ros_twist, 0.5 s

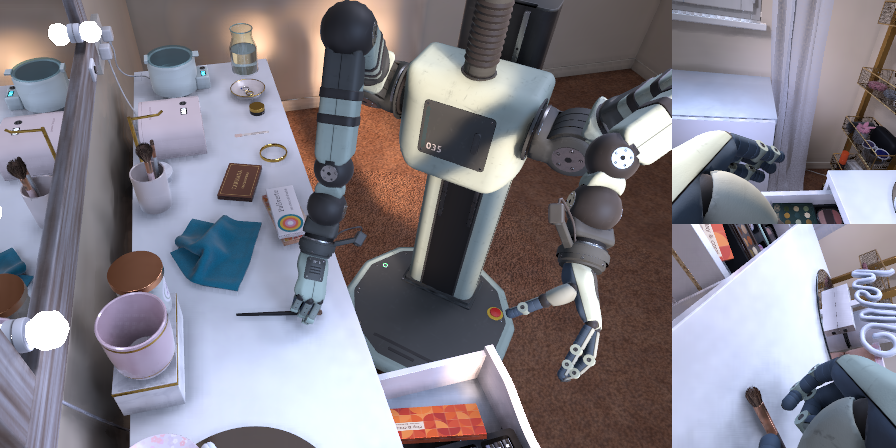R 524 -107 10, 20 -25 -95, 85 53 4, 14, tips 14 21 91, 14 58 92, 5 36 62, -8 34 55. L 532 270 222, 67 -46 -58, -51 -85 8, 81, tips 13 10 103, 18 -89 104, 3 -89 105, -11 -90 102. Camera 1005 222 813, -62 -34 -70, -50 86 2

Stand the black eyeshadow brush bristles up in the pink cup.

right_twist: {linear: {x: 0.001, y: -0.001, z: -0.024}, angular: {x: 0.00, y: 0.00, z: 0.00}}
right_gripper: {position: 0.015}
right_thumb: {thumb_x: 0.000, thumb_y: 0.000, thumb_z: 0.000}
right_index: {index_x: 0.000, index_y: 0.000, index_z: 0.000}
right_middle: {middle_x: 0.000, middle_y: 0.000, middle_z: 0.000}
right_ring: {ring_x: 0.000, ring_y: 0.000, ring_z: 0.000}
left_twist: {linear: {x: 0.000, y: 0.000, z: 0.000}, angular: {x: 0.00, y: 0.00, z: 0.00}}
left_gripper: {position: 0.081}
left_thumb: {thumb_x: 0.000, thumb_y: 0.000, thumb_z: 0.000}
left_index: {index_x: 0.000, index_y: 0.000, index_z: 0.000}
left_middle: {middle_x: 0.000, middle_y: 0.000, middle_z: 0.000}
left_ring: {ring_x: 0.000, ring_y: 0.000, ring_z: 0.000}
